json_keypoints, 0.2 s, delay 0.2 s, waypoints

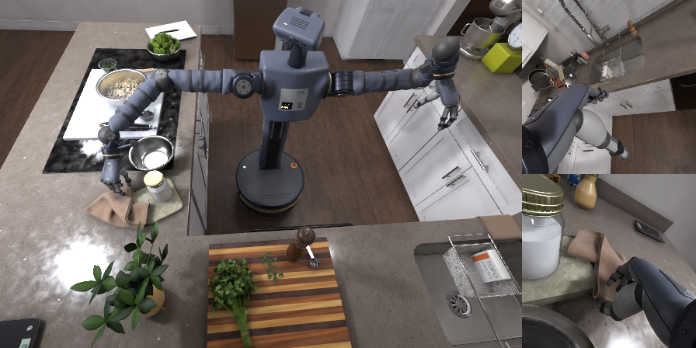R 452 -719 23, 18 18 -97, 97 -21 15, 18, tips 15 24 124, 15 70 125, 6 43 74, -10 40 66, -21 39 60. L 379 440 345, 0 0 -100, -91 -42 0, 96, tips 15 12 123, 21 -106 124, 4 -106 125, -13 -107 122, -28 -104 102. Camera 984 -280 965, -52 11 -85, 9 99 7
{"right": {"points": [429.8, -740.3, 139.1, 433.6, -715.1, 20.3, 470.0, -722.9, 25.8], "thumb": [14.9, 24.0, 124.2], "index": [15.2, 69.9, 125.1], "middle": [6.5, 43.5, 73.9], "ring": [-9.8, 40.0, 66.0], "little": [-21.3, 38.7, 59.6]}, "left": {"points": [379.8, 439.9, 465.0, 326.9, 415.2, 345.2, 432.0, 464.2, 344.8], "thumb": [15.0, 12.0, 123.1], "index": [21.1, -105.7, 124.2], "middle": [4.0, -106.2, 125.3], "ring": [-12.5, -106.9, 121.5], "little": [-28.1, -104.4, 102.2]}}

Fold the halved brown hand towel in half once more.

{"right": {"points": [430.4, -740.4, 131.5, 433.1, -715.2, 12.6, 470.5, -723.4, 18.0], "thumb": [14.8, 24.0, 124.2], "index": [15.1, 69.5, 125.0], "middle": [6.4, 43.6, 74.2], "ring": [-9.8, 40.0, 66.5], "little": [-20.7, 38.9, 59.3]}, "left": {"points": [379.8, 440.3, 464.8, 326.9, 415.6, 345.0, 432.0, 464.6, 344.5]}}
